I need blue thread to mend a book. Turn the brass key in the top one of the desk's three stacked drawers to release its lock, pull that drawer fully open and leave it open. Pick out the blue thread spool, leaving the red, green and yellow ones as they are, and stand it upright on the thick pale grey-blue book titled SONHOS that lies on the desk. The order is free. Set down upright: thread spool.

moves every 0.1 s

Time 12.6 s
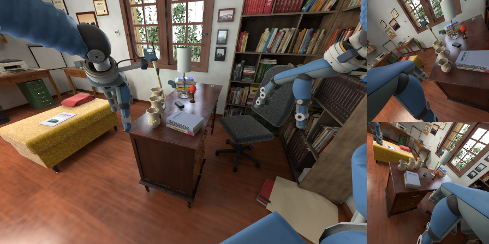C532 R597565375500600500463500593154t526483696i537667699m507668700r478668694e536447296 L436573383500600500538500407154t526517696i537333698m507332700r478331694e390465266

R499498498t500501500i500499500m500499500r500499500 L499498498
R500504499502501501500t500509502i500491501m500491500r500491500
R501514500504501503500t500511502i500488501m500488500r500488500e510502512
R502529502508503505500t500516501i500486501m500488500r500488500e518506525 L500499499
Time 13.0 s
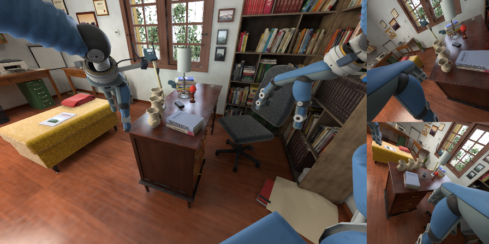C532 R597567375498600502463497593138t527492698i537656700m507658700r478658694e538447297 L436573383500600500538500407154t526517696i537333698m507332700r478331694e390465266

R504544504513504508500i500488500m500488500r500488500e535507533
R505556507516506510500t500509500i500489500m500488500r500488500e546514548
R506563510519508511500t500511500i500489500m500488500r500488500e560521558
R506567513520510511500t500511500i500489500m500488500r500488500e571529564
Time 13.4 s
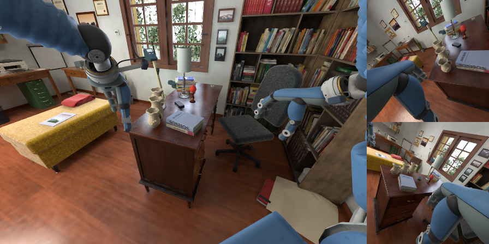C532 R597584380488597520470478593109t527507698i537641700m507643700r478643694e550450309 L436573383500600500538500407154t526517696i537333698m507332700r478331694e390465266

R506568517520512510500t500510500i500489500m500488500r500488500e580537565
R505567522518514509500t500509500i500489500m500488500r500488500e578546563
R504565527516517507500t500509500i500488500m500488500r500488500e567553561 L499498498
R502560533511520505500t500509500i500488500m500488500r500488500e552549549
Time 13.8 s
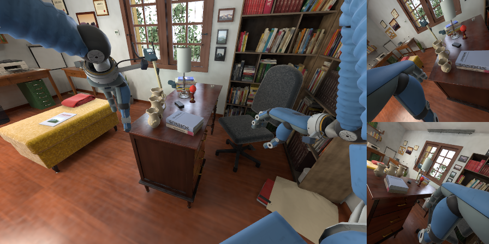C533 R598603387483591538484459590085t527518698i537628700m507629700r478629694e574462327 L436573383500600500538500407154t526517696i537333698m507332700r478331694e389465265

R499554538504522503500t500509500i500488500m500488500r500488500e526541540
R496544543497523501500t500509500i500487500m500488500r500488500e496528529
R494535545491522500500t500510500i500494500m500490500r500495500e469515520
R491525546486519501500t500510500i500495500m500495500r500495500e457504510
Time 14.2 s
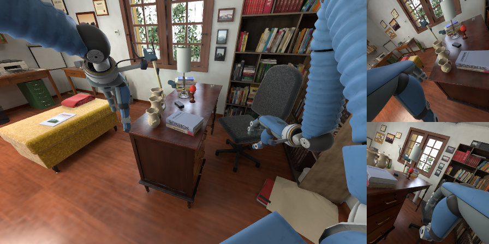C533 R598621402491591540510461591057t527530698i537613700m507613700r478615694e578472337 L436573383500600500538500407154t526517696i537333698m507332700r478331694e389465265

R490517546483516502500t500505500i500499500m500499500r500496500e459497501
R490510545481513505500t500505499i500494499m500497499e476493495
R491505544480510507500t500504500i500499500m500498500e502492491
R492501540481507510500t500506499i500497500
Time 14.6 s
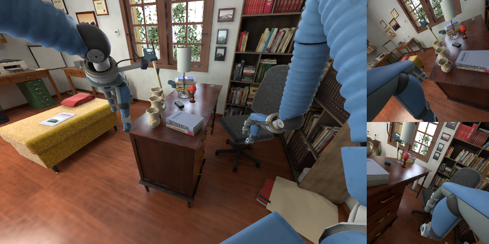C533 R596626413490597523523480595048t527536698i537609699m507610699r478611694e572470336 L436573383500600500538500407154t526517696i537333698m507332700r478331694e390465265

R493498537483505511500t501512498i500495499m500497500
R496496532486503512500t500501500i500501500m500501500
R497495528490501512500m500501500
R498495524493500512500
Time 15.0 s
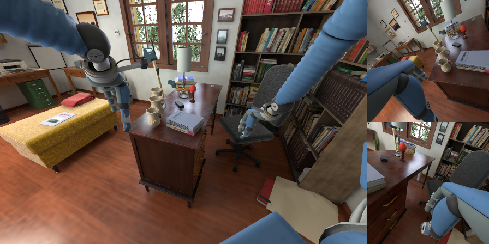C533 R593627424476597503528504596044t527540698i537610700m507611699r478611694e595470330 L436573382500600500538500407154t526517696i537333698m507332700r478331694e389465265

R498495521495499513500
R498495519496499513500
R498496518497498514500e589558484
R498496518497498515500e580565487
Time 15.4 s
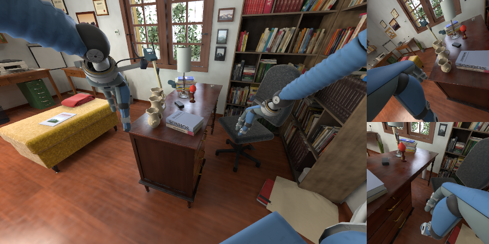C533 R591627429465593496526514596045t527539698i537610700m507611699r478611694e623482324 L436573382500600500538500407154t526517696i537333698m507332700r478331694e389465265

R498497517497498517500e573572488
R497498518497497519500e565579490
R495500518498497521500e555584494
R494501518499497524500e547590496
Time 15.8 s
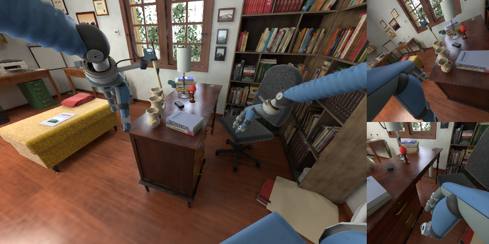C533 R588627435446583489517524595046t527539698i537610700m507611699r478611694e644503320 L436573382500600500538500407154t526517696i537333698m507332700r478331694e389465265

R494501517500498524500e538589497
R496500514502499523500e528578498
R498500511503500520500e517562501
R498500509503500518500e509550503
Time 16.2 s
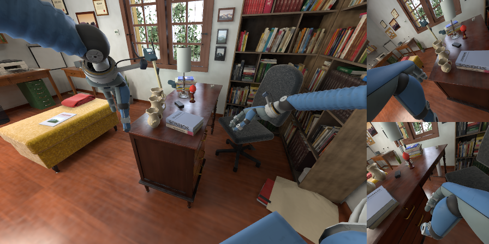C533 R585627439428568486508528596046t527539698i537611700m507611699r478611694e653527319 L436573382500600500538500407154t526517696i537333698m507332700r478331694e388465264

R497501508503501517500e503540506 L499499498
R496502508503501517500e498534510
R495502508504502517500e495528512
R493503508504502518500e491524515
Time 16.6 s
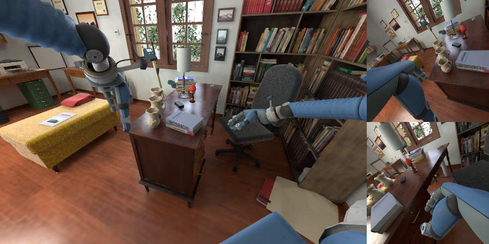C533 R584628442419557487503527596046t527539698i537611700m507611699r478611694e654538321 L436573382500600500538500407154t526517696i537333698m507332700r478331694e388465265

R491504507504503518500e489523518
R489506507505504519500e487524520
R487509506506505519500e486524520
R485511506507506520500e484527520 Le501505507
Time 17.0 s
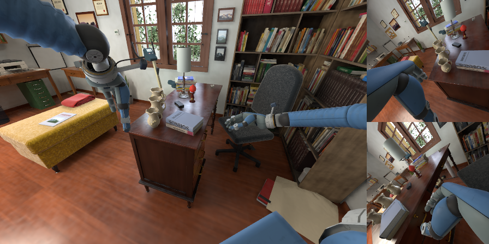C533 R580629445409540490499522598046t527539698i537611700m507611699r478611694e652544325 L436573382500600500538500407154t526517696i537333698m507332700r478331694e388465264

R481515505508509520500e484530519
R478518503509511520500e484531517
R475524499509514518500e486533514
R473528495509517516500
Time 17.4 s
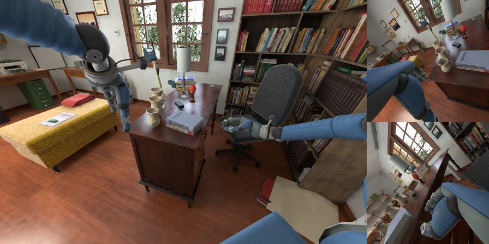C533 R573633447402517504506510599046t527539698i537611700m507611699r478611694e648553329 L436573382500600500538500407154t526517696i537333698m507332700r478331694e388465264

R471533490509519513500
R470536486508520511500
R471536484507519508500
R473535484505517506500
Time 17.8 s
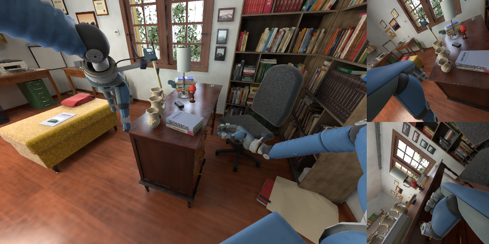C533 R565643446403504525525501597046t527539698i537611700m507611699r478611694e646563330 L436573382500600500538500407154t526517696i537333698m507332700r478331694e388465265

R478529485503513504500
R483523487502509503500
R489514491501505502500
hold
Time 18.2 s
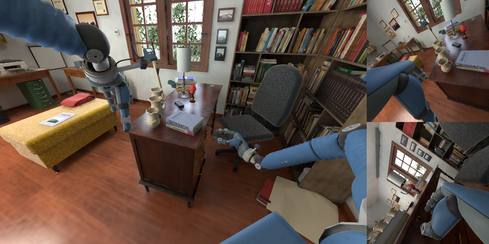C533 R560650443407500536536499593046t527539698i537611700m507611699r478611694e643570332 L436573382500600500538500407154t526517696i537333698m507332700r478331694e388465265

hold
hold
hold
hold
hold
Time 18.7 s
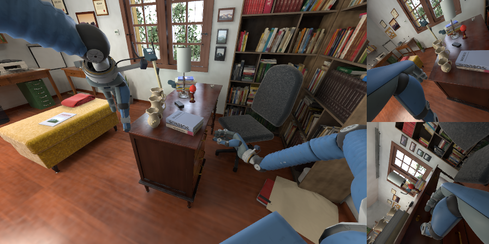C533 R560650443406500535535500594046t527539698i537611700m507611699r478611694e642570333 L436573382500600500538500407154t526517696i537333698m507332700r478331694e388465265

hold
R499497498
R499496498
hold
R499496498
hold
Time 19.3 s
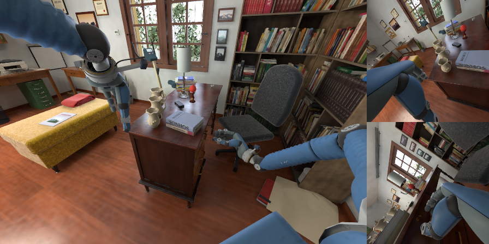C533 R560650443407500535535500593046t527539698i537611700m507611699r478611694e643570333 L436573382500600500538500407154t526517696i537333698m507332700r478331694e388465265

hold
hold
Rt511505501i500494500m500495501r499495501
Rm500490496r498489497
Rt510504500i500494500m500490496
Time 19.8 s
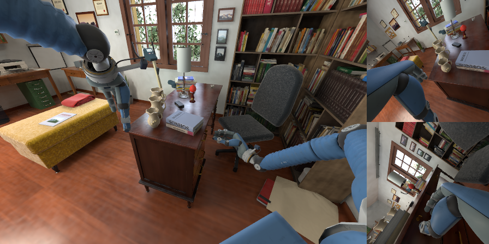C533 R560650442406500535535500594041t533541699i537608700m507608700r477609694e643570333 L436573382500600500538500407154t526517696i537333698m507332700r478331694e388465265

Rt506501500m501490496r500490497
Rm501490496r501490496
Rm501490495r501490496
Rm500490495r501490496
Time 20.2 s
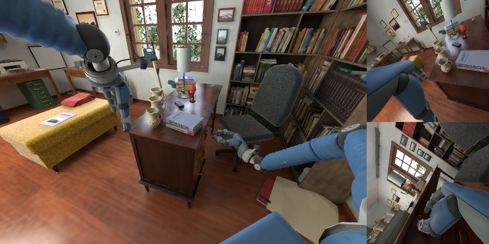C533 R560650442406500535535500594029t541543699i537604700m508592693r477592688e643570333 L436573382500600500538500407154t526517696i537333698m507332700r478331694e388465265

Rm500491495r501491496
Rm500491495r501491495
Rm500491494r501491495
Rm500491494r501491495
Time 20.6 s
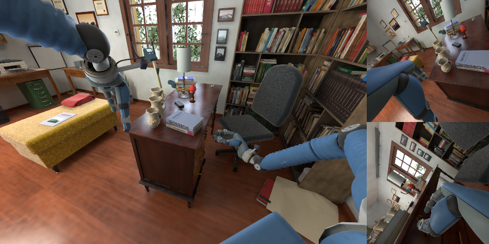C533 R560650442406500535535500594023t541543699i537604700m508581686r478581682e643570333 L436573382500600500538500407154t526517696i537333698m507332700r478331694e388465265

Rm501491494r501491495
Rm501492494r501492494
Rm500492494r501492494
R499498500m499492493r502492494
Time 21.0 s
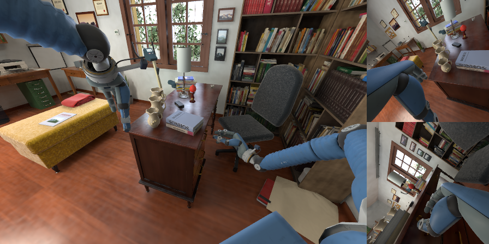C533 R560650442406500535535500594017t541544699i537603700m509570678r480570675e643570333 L436573382500600500538500407154t526517696i537333698m507332700r478331694e388465265

R494499507m499492493r502492494
R489499516500499500500m499493493r503493494
R482500525500498500500m500493493r503493493
R477500530500497500500m500493493r502493493
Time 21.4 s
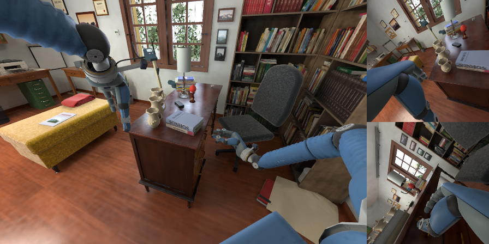C533 R557650446406500534534500594012t541544699i537603700m508560669r483560667e640571335 L436573382500600500538500407154t526517696i537333698m507332700r478331694e388465265

R474500527m500493492r502493493
R473499521m501494492r501494493
R475498514m501494492r501494493
R479498509m501494492r501494492
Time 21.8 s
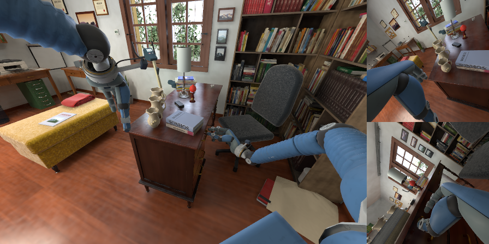C533 R549651454405499531531500595008t541544699i537603700m509552659r485552658e633574341 L436573382500600500538500407154t526517696i537333698m507332700r478331694e389465265

R486497504m501496493r500494492
Rm501498495r500494492
Rm500500496r499495492
Rm500500497r499496493
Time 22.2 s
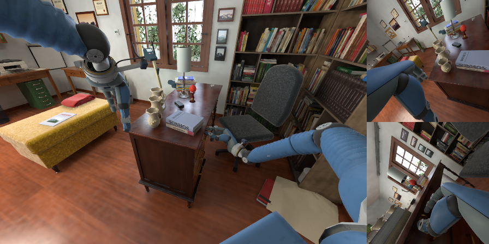C533 R546651455405500532532500595006t541543699i537603700m510548652r485545649e631574342 L436573382500600500538500407154t526517696i537333698m507332700r478331694e389465265

Rm500500497r499498494
Rm500500497r500499495
R499498499t499510500i500495500m500500496r500500496
Rt499511500i501492499r500500496
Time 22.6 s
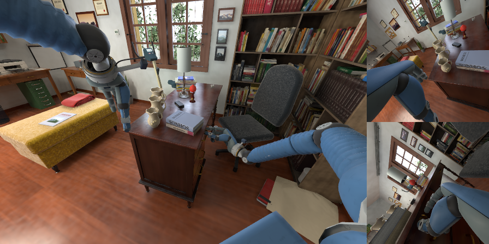C533 R546651455405500533533500595004t541545699i537602700m510548647r484542640e631574342 L436573382500600500538500407154t526517696i537333698m507332700r478331694e389465265

Rt499512500i501491499m500500497r500500496
Rt501514499i500491498m500501497r500500496
Rt501512498i500491497m500501497r500500497
Ri499491497m500501497r500500497
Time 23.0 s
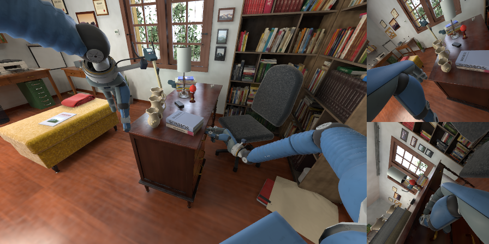C533 R546651455405500533533500595000t541559699i537592698m510549643r484542636e631574342 L436573382500600500538500407154t526517696i537333698m507332700r478331694e389465265

Rt501512496i500492497m500500496r500500497
Rt502514495i499493498r500501497
Rt503517494i500493498m500501497r500501497
Rt503520493m500501497r500501497
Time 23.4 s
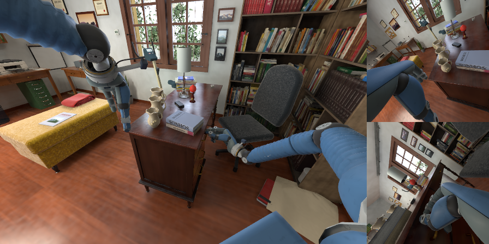C533 R545651455405500532532500595000t541562698i537587697m510549639r484543631e631574342 L436573382500600500538500407154t526517696i537333698m507332700r478331694e389465265

Rt503521493i500491497m500501497r500501497
Rt503522492i499490496m500501497r500501497
Rt503523491m500501497r500501497
hold
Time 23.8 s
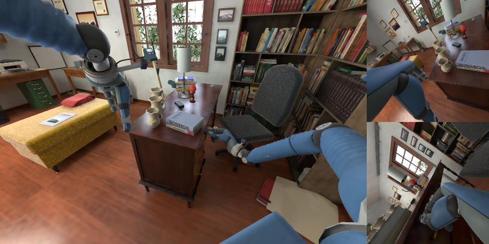C533 R545651455405500532532500595000t542564698i537587697m510551634r484544627e631574342 L436573382500600500538500407154t526517696i537333698m507332700r478331694e389465265

hold
hold
R500497499492500503500
R500497497485499506500
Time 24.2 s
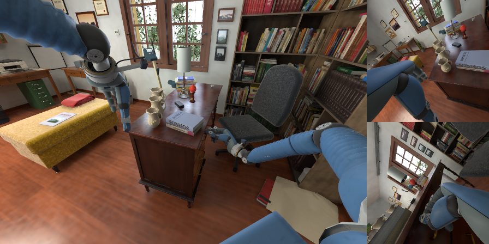C533 R545651455405500532532501595000t542564698i537587697m510551633r484544626e631574342 L436573382500600500538500407154t526517696i537333698m507332700r478331694e389465265

R499497496478499508500
R500497496476499509500
R499497496475499509500
R500497496474499509500
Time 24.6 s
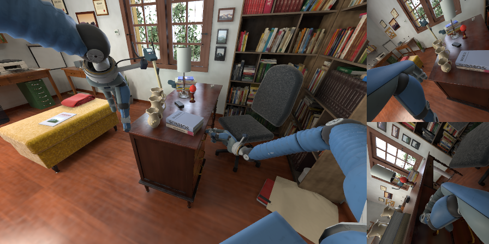C533 R545651454405498532530523592000t542564697i537588697m510551633r484544626e636568340 L436573382500600500538500407154t526517696i537333698m507332700r478331694e389465265

R500496496474499509500
R500496496474499509500
R500496496475499509500
R500497496475499509500
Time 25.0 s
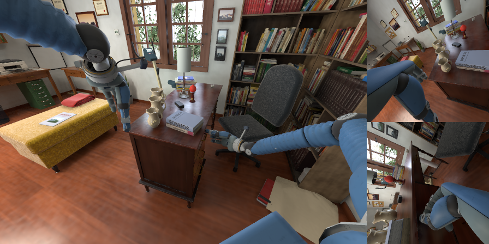C533 R545650453405497532525554580000t543565697i537588697m510551633r484544626e639562338 L436573382500600500538500407154t526517696i537333698m507332700r478331694e389465265

R499496497475499509500
R499497497475499509500
R499496497475499509500
R499497497475499510500
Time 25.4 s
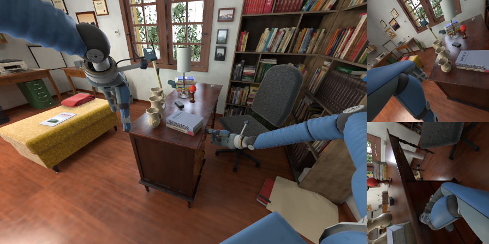C533 R544650452405495532517576563000t543565697i537588697m510551633r484544626e639555339 L436573382500600500538500407154t526517696i537333698m507332700r478331694e389465265

R499497497475499510500
R500497497475498510500
R500496497475498509500
R500496497475498509500
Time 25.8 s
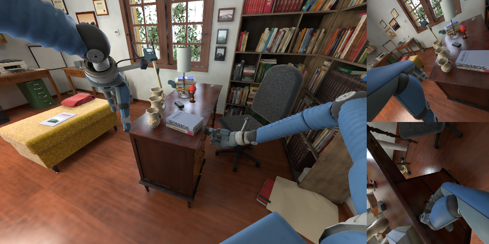C533 R544649452406492533506591540000t544565697i537588697m510551633r484544626e633545344 L436573382500600500538500407154t526517696i537333698m507332700r478331694e389465265

R500496497475499509500
R500496497476499509500
R500497497483499507500
R500498497490499504500
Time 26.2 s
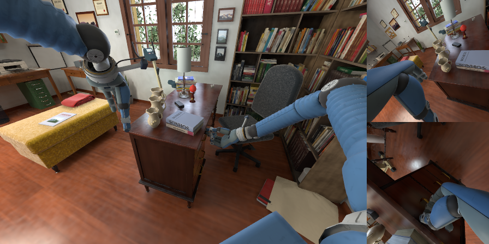C533 R544648452407492535498598518000t543565697i537588697m510551633r484544626e624538350 L436573382500600500538500407154t526517696i537333698m507332700r478331694e389465265

hold
hold
hold
hold
Rt504487502i500505500m500501497r500501497
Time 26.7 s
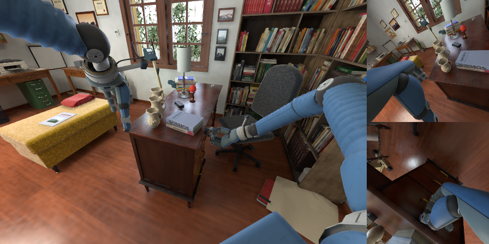C533 R544648452407491535495599512000t543565697i537589697m510551633r484544626e622537351 L436573382500600500538500407154t526517696i537333698m507332700r478331694e389465265

Rt508484502i499505500
Rt509483502i498505500m500501497r500501497
Rt506482502i499505500m500501497r500501497
Rt501482503i500505500m500501497r500501497
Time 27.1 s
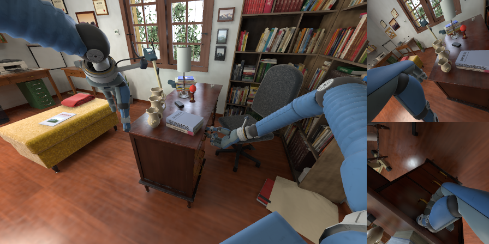C533 R545649451407492535495599512000t551555698i536594697m510552629r484546622e623538351 L436573382500600500538500407154t526517696i537333698m507332700r478331694e389465264

Rt496482504i501505500m500501497r499501497
Rt491486504i501505500m500501497r499501497
Rt487490503i501505500m500501497r500501497
Rt484495502i501505500m500501497r500501497
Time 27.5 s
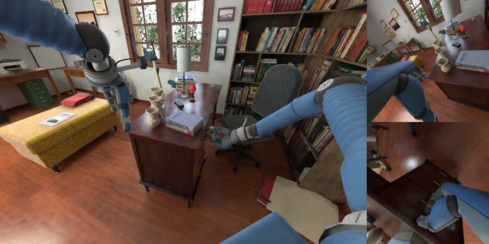C533 R545649451407492535495599511000t547553699i537601697m510554625r483547618e622537350 L436573382500600500538500407154t526517696i537333698m507332700r478331694e388465264

Rt486498500i500504499m500502497r500501497
Rt493500499i500502499r500501497
Rt503499499r500502497
Rt511500499
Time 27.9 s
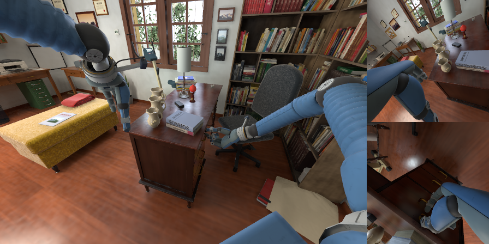C533 R545648451407491535495599512000t536557698i537604696m510556622r483549614e623537351 L436573382500600500538500407154t526517696i537333698m507332700r478331694e388465264

Rt514501499r500502498
R500497499t515501499r500502497
R507498497500500499500t514500499
R515499494499500499500t508498500r499502497
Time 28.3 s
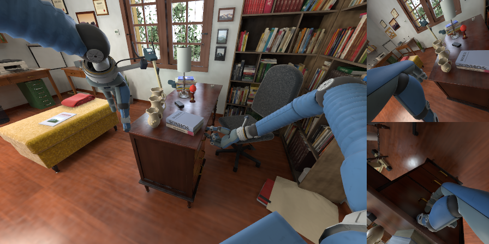C533 R545648451407491535495599512000t554559696i537604696m510556622r483551611e623537351 L436573382500600500538500407154t526517696i537333698m507332700r478331694e389465264

R523503490497500498500t498496502r499502497
R526507489496500498500t488496503i500498501
R520517491495500498500t486498503i500496501
R510526495494500498500t490500501i500495501
